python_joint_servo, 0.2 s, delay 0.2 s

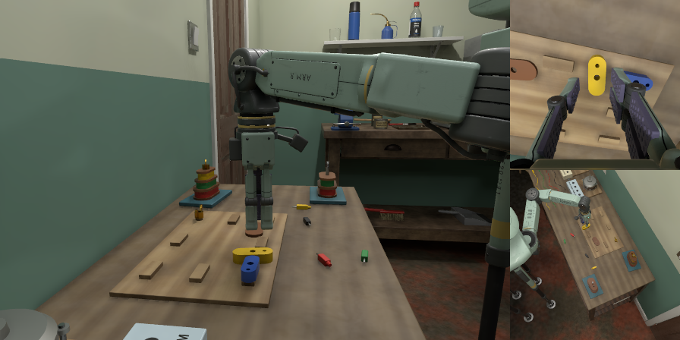R joints -61 97 79 113 79 97 126, 670 31 893, -1 0 -100, -2 100 0, 39. Torso joints 616. Base. Camera 685 650 1098, -2 -98 -20, -100 2 -1
arm.servo_j([-1.065, 1.696, 1.378, 1.965, 1.374, 1.701, 2.193])
arm.gripper.move(0.039)
torso.move(0.616)
base.move(0.000, 0.000, 0.000)

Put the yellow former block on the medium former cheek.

arm.servo_j([-1.076, 1.679, 1.399, 1.975, 1.403, 1.684, 2.210])
